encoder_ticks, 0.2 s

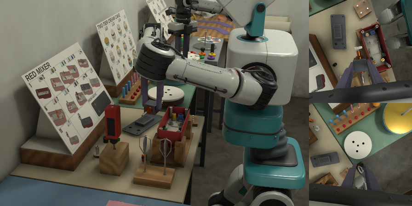R joints 134 71 -110 118 -68 103 -93, 352 -328 1047, 0 0 -100, -65 -76 0, 30. L joints 111 28 -95 108 109 -89 -23, 390 74 1000, 0 0 -100, -98 22 0, 44. Torso joints 332. Base. Camera 114 1247 1549, 20 -89 -41, -97 -23 1
3575,2857,792,3394,1278,3216,994,30,3313,2361,967,3278,3291,1039,1785,44,332,0,0,2048

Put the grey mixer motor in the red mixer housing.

3575,2858,792,3396,1277,3215,994,30,3351,2359,974,3372,3327,1063,2002,34,332,0,0,2048
